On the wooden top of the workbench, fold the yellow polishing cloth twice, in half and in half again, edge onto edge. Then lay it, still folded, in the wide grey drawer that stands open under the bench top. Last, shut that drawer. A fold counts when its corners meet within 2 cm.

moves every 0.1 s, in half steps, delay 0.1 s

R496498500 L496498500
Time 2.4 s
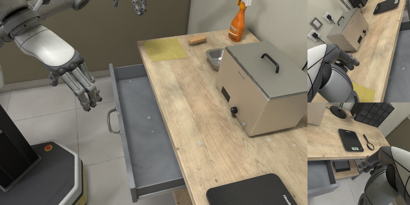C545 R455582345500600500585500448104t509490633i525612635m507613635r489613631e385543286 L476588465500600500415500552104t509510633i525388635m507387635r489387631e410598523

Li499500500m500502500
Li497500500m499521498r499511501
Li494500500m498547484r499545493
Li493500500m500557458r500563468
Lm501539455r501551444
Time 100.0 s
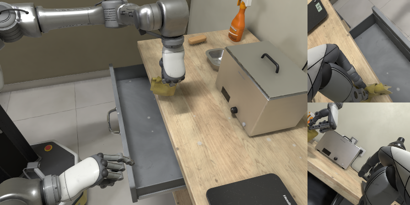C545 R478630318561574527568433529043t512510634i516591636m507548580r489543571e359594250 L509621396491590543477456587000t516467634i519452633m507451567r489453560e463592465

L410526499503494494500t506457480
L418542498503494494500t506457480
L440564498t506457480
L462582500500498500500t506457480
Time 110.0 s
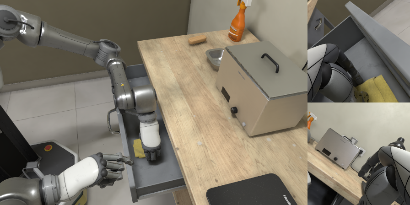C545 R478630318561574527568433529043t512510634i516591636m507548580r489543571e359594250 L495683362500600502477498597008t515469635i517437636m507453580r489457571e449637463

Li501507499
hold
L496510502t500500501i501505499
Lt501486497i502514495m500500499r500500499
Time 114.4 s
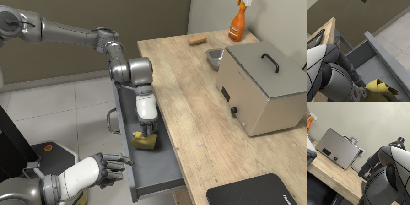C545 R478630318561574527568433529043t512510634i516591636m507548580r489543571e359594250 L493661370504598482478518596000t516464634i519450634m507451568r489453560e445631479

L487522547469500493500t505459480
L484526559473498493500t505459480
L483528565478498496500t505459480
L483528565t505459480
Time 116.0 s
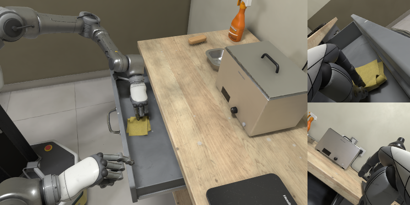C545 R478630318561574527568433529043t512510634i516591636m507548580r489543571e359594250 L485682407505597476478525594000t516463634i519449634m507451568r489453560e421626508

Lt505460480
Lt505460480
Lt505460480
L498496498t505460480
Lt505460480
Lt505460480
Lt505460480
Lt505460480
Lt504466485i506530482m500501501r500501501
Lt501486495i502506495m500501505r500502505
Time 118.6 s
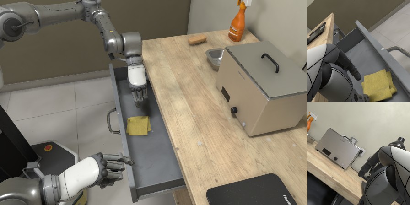C545 R478630318561574527568433529043t512510634i516591636m507548580r489543571e359594250 L483657410503600491477509597019t515474634i516425636m507453580r489456571e426608511

L494404457527500507500
L493408455525500507500
L494422461522502504500
L493442471516502504500
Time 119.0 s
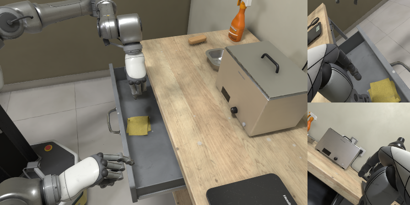C545 R478630318561574527568433529043t512510634i516591636m507548580r489543571e359594250 L483639403498600509477491597019t515474634i516425636m507453580r489456571e440597501

L494464483510500503500
hold
L498496498
L498498500
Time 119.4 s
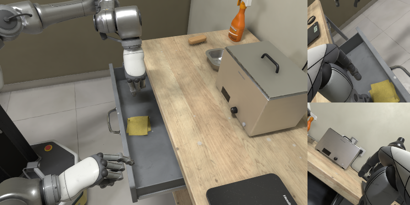C545 R478630318561574527568433529043t512510634i516591636m507548580r489543571e359594250 L482631400496598517477482596019t515474634i516425636m507453580r489456571e446595495

Lt500499500i500502500
L501516492498500498500t500498500
L508540481494500497500
L515562471492500497500
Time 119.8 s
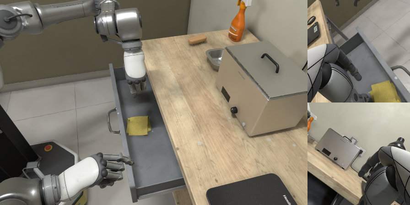C545 R478630318561574527568433529043t512510634i516591636m507548580r489543571e359594250 L483634398497599516477484596017t515473634i516426636m507453580r489456571e446596494

L519576468492500495500
L519584468491500493500
L519586470489500491500
L517586476489500493500
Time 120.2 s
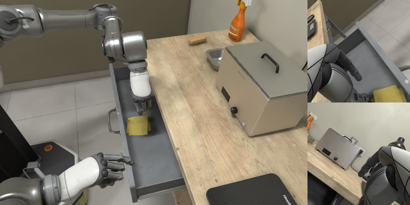C545 R478630318561574527568433529043t512510634i516591636m507548580r489543571e359594250 L488651391500600510477490597016t515472634i516427636m507453580r489456571e447609490

L516586482491500493500
L516574486493500493500
L511560491494500495500
L504536496496500496500
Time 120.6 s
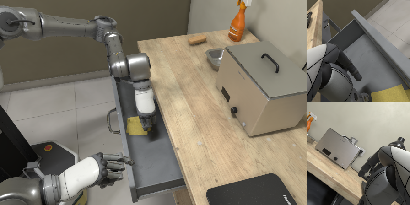C545 R478630318561574527568433529043t512510634i516591636m507548580r489543571e359594250 L492669387503600504477497597016t515472634i516427636m507453580r489456571e444621487

hold
hold
hold
hold
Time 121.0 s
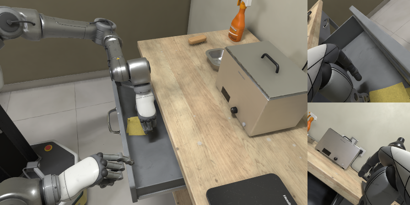C545 R478630318561574527568433529043t512510634i516591636m507548580r489543571e359594250 L492672387505600503477499597016t515472634i516427636m507453580r489456571e443624487

L500524498t500502500i500499500
L500546498i500498500
L500546500
L498536500
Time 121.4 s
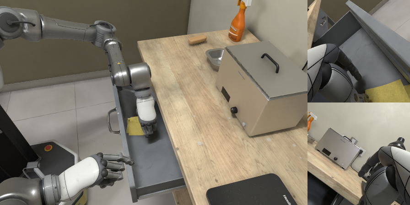C545 R478630318561574527568433529043t512510634i516591636m507548580r489543571e359594250 L493679387504600503477498597018t515473634i516425636m507453580r489456571e442627486

L496526500
L496518500
L498510500
hold
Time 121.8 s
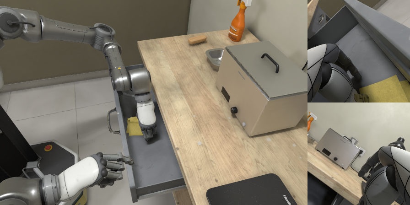C545 R478630318561574527568433529043t512510634i516591636m507548580r489543571e359594250 L493683387505600503477499597019t515474634i516425636m507453580r489456571e441630485

Li500499499
hold
L498508502t500498500i499502500
L498508502498500500500t501496500i500503500
Li500504500
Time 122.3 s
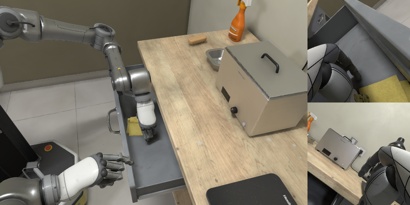C545 R478630318561574527568433529043t512510634i516591636m507548580r489543571e359594251 L493683387505600503477498597019t515474634i516425635m507453580r489456571e441630485

Lt501496500i500505500
Lt500501500
Li500504500
Li500505500
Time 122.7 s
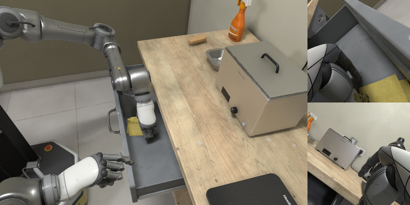C545 R478630318561574527568433529043t512510634i516591636m507548580r489543571e359594251 L493683387505600503477498597015t515473634i516430635m507453580r489456571e441630485

Li500505500
Li501506500
Li501507499
Li501508499
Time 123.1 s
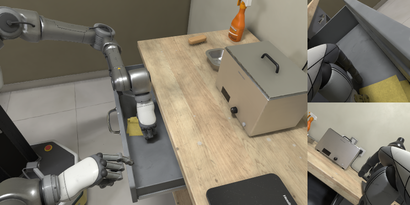C545 R478630318561574527568433529043t512510634i516591636m507548580r489543571e359594250 L493683386505600502477499597015t514474634i516433636m507453580r489456571e441630485

Li501507499
Li501504500
Li501504500
Li500504500
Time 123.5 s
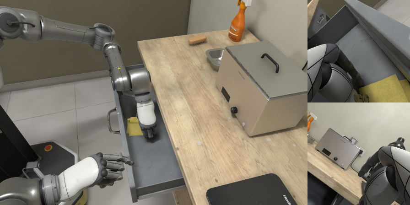C545 R478630318561574527568433529043t512510634i516591636m507548580r489543571e359594250 L493683387505600503477499597010t515473634i518441635m507453580r489456571e441630485

Li500504500
Li501505499
Li501505499
Lt501491499i501507498m500500499
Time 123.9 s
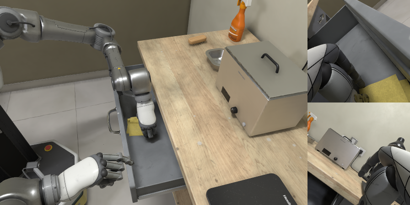C545 R478630318561574527568433529043t512510634i516591636m507548580r489543571e359594250 L493683387505600503477499597008t515473634i518445635m507453580r489456571e441630485

L498510502t502476493i503520490m500500497r500500497
Lt505461485i507533479m500500496
Lt505461484i507532478r500500497
Lt505462484m500500497r500500497
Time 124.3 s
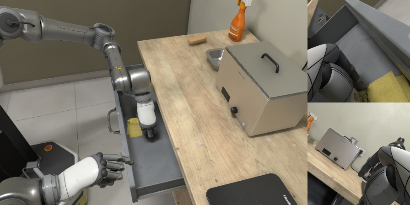C545 R478630318561574527568433529043t512510634i516591636m507548580r489543571e359594250 L493684387505600503477499597000t516467633i520453633m507453577r489456569e441630485

Lt505461483m500500497r500500497
Lt504463483m500500497r500500497
Lt505462482m500500497r500499497
Lt505461482m500500497r500499497
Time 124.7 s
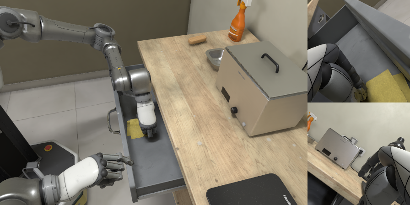C545 R478630318561574527568433529043t512510634i516591636m507548580r489543571e359594250 L493684387505600503477499597000t516465633i520458631m507453574r489456565e441630485

L496506502t505461482m500500497r500499497
L496492502t505461482m500500497r500499498
L496474502t505460482m500499497r500499498
L496452502t505460481r500499499
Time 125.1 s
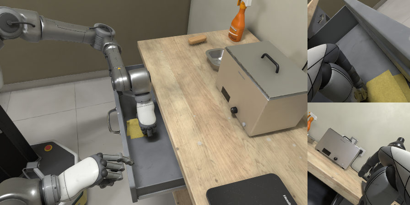C545 R478630318561574527568433529043t512510634i516591636m507548580r489543571e359594250 L493683387505600503477499597000t516466634i520458631m507453570r489455561e441630485

L496438504t505460481r500499499
L494442503t505460481
L494456503500500502500t505460481
L496478502t505460481i505524482
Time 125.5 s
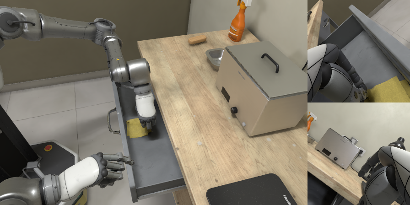C545 R478630318561574527568433529043t512510634i516591636m507548580r489543571e359594250 L492672387505600502477499597000t516465634i520458631m507452568r489454560e443624488

Lt505460481
Lt505460481
L494500501500502500500t507463483i505523484
L479508510500508502500t505475490i502508493m500501504r500501503
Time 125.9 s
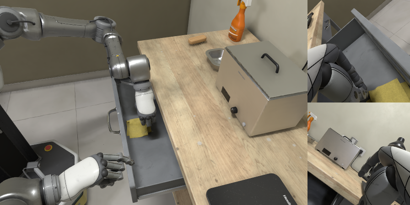C545 R478630318561574527568433529043t512510634i516591636m507548580r489543571e359594250 L492670388504600502477499597000t516465634i520457631m507452568r489454560e443623488

L472514515500510504500t501495499i498485503m500501506r500501507
L481510510500508502500t499507500i497475504m500502509r500503510
L487506505500506502500i497475504m500501508
L477516512500510504500m500500505r500501504
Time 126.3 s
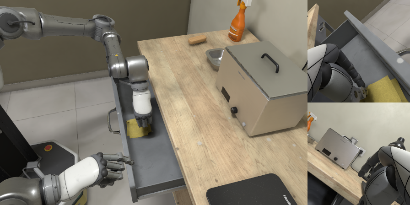C545 R478630318561574527568433529043t512510634i516591636m507548580r489543571e359594250 L488672390503600501483499598000t516463633i518443633m507453574r489456567e441622491

L468526519500514504500t499503501
L474530515502510504500t500500501m500499501
L487530507
L494526501m500500501
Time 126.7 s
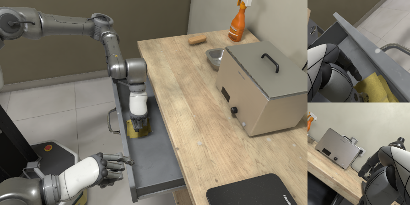C545 R478630318561574527568433529043t512510634i516591636m507548580r489543571e359594250 L483677393500600501490499600015t515471634i517427635m507453579r489457571e439622493

L496522500t500499500
L496518500t500499500
L498512500
Li499498500
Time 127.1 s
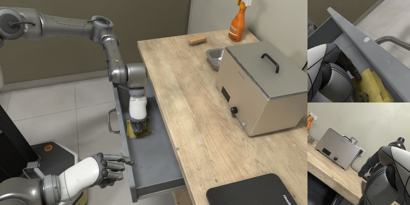C545 R478630318561574527568433529043t512510634i516591636m507548580r489543571e359594250 L483683393500600502491498600014t515470634i517427636m507453580r489457571e438625493

Lt501493498i500505499m500500499
L498502500500500500500t503486496i502512497m500500496r500500497
Lt504481494i503518494
Lt503487496i502513496m500500496r500500497
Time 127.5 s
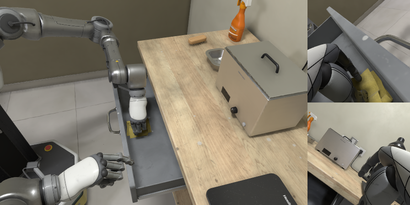C545 R478630318561574527568433529043t512510634i516591636m507548580r489543571e359594250 L483683393500600501491499600004t516463633i517432634m507453579r489457570e438625493

Lt501495499i500505499m500500497r500500497
Lt500498500i500502500m500500497r500500497
Lt500500501i500500501m500500497r500500497
L504500502500496498500t499502501i500499501m500500497r500499497
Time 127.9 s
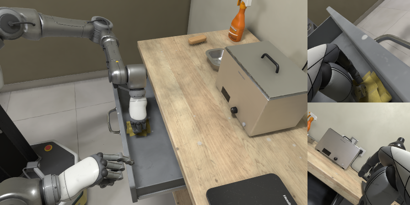C545 R478630318561574527568433529043t512510634i516591636m507548580r489543571e359594250 L483683393500600502491498600000t518456631i518439632m507453574r489456566e438625493

L514500505500486496500t499503501i499498501m500500497r500499497
L523500506500478496500t499503501i499498501m500499498
L527500507501474494500t499503501i499497501m500499500r500499501
L525498507501474494500t499503501i499497501m500500503r500500503
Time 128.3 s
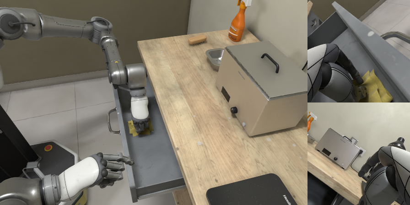C545 R478630318561574527568433529043t512510634i516591636m507548580r489543571e359594250 L485683394501600502484499599000t517459632i518438633m507453571r489456563e437626493

L519490506501480494500i499497501m500501504r500500503
L512482503502486496500t499502501m500501504r500501503
L502470500m500500503r500501503
L490464495500506500500t499506501i500496501m499500506r500501506
